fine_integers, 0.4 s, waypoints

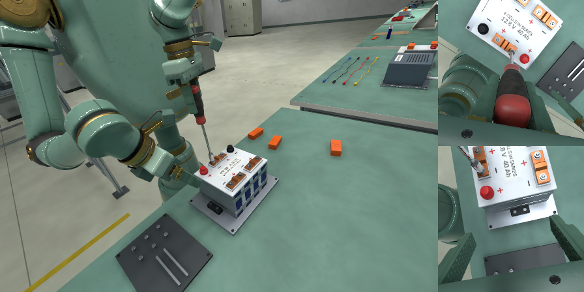R 346 -170 200, 1 50 -86, 100 -1 0, 94. L 290 -40 309, 8 0 -100, 39 -92 3, 29. Base. Camera 680 -335 504, -61 55 -57, 73 66 -15
34605,-17001,19959,-19383,-19135,-5261,9419,29033,-3970,30889,30616,6167,1207,2949,0,0,0

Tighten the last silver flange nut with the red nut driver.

34618,-16990,19953,-19382,-19132,-5258,9419,29223,-4204,31018,24789,18427,982,1987,2,2,0
